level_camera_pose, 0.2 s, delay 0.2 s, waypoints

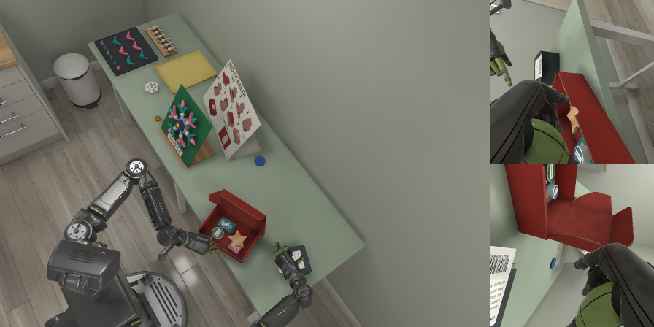R 321 1420 358, 40 53 75, -88 0 47, 70, tips 15 -12 123, 15 103 125, 6 44 75, -10 40 66, -21 39 59. L -22 1496 406, 33 82 48, -82 0 57, 71, tips 15 12 123, 15 -104 124, 6 -43 74, -10 -40 66, -21 -39 60. Base. Camera 2444, 9 88 47, 100 -10 0
R580855339540553575412500547070t500500500i500500500m500500500r500500500l500500500 L494874351533582548418500557071t500500500i500500500m500500500r500500500l500500500 B500500500

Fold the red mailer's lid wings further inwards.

R580855339541553574412500548070t500501501i500503499r500500499 L499882350533582548418500557072i501498500m500499500l500500499
